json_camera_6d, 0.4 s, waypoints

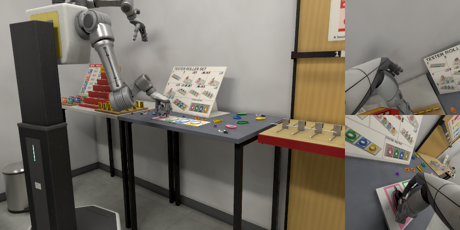R -54 1 1662, 4 98 21, 99 -1 -13, 13, tips 16 30 122, 18 69 124, 7 49 68, -11 47 60. L -223 -530 1933, 2 98 19, -51 18 -84, 104, tips 9 10 133, 25 -112 135, 7 -113 135, -11 -113 131. Base. Camera 1196, -3 -98 -19
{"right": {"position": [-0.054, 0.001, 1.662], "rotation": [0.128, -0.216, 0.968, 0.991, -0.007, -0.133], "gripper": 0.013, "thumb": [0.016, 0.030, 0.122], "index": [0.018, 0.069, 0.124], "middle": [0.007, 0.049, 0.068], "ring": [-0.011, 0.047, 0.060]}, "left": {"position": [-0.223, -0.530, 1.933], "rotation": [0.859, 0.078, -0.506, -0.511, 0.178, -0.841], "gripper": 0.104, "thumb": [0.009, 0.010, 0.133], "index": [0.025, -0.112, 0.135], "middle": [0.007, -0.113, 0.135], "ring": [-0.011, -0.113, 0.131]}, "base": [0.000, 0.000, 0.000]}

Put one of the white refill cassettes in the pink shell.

{"right": {"position": [-0.053, 0.003, 1.662], "rotation": [0.252, -0.215, 0.944, 0.967, 0.019, -0.254], "gripper": 0.000, "thumb": [0.017, 0.041, 0.118], "index": [0.020, 0.058, 0.119], "middle": [0.007, 0.049, 0.068], "ring": [-0.011, 0.047, 0.060]}, "left": {"position": [-0.223, -0.530, 1.933], "rotation": [0.859, 0.077, -0.506, -0.511, 0.179, -0.841], "gripper": 0.104, "thumb": [0.009, 0.010, 0.133], "index": [0.025, -0.112, 0.135], "middle": [0.007, -0.113, 0.135], "ring": [-0.011, -0.113, 0.131]}, "base": [0.000, 0.000, 0.000]}
